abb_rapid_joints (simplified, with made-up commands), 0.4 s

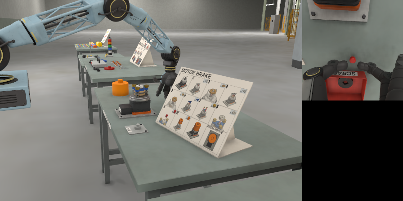R joints -3 65 20 64 -22 55 -57, 895 198 34, 0 0 -100, 13 99 0, 24, tips 0 -25 158, 30 125 157, 0 23 160, -30 121 160. Torso joints 530. Base. Camera 186 -1097 472, 40 87 -28, 91 -42 0
MoveAbsJ [-3.2,65.0,20.1,63.7,-22.4,55.0,-57.1], v10, fine, tool0;
g_MoveTo 24.3;
Set_thumb [0.0,-24.9,157.9];
Set_index [30.3,124.9,156.9];
Set_middle [0.0,22.6,159.7];
Set_ring [-30.3,120.9,160.3];
Set_torso [530.1];
Set_base [0.0,0.0,0.0];

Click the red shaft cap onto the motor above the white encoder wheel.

MoveAbsJ [-3.5,66.6,19.9,62.9,-22.7,54.1,-57.3], v60, fine, tool0;
g_MoveTo 24.0;
Set_thumb [0.0,-24.6,157.3];
Set_index [30.3,123.8,157.8];
Set_middle [0.0,23.0,159.9];
Set_ring [-30.3,124.7,156.7];
Set_base [0.1,0.0,0.0];
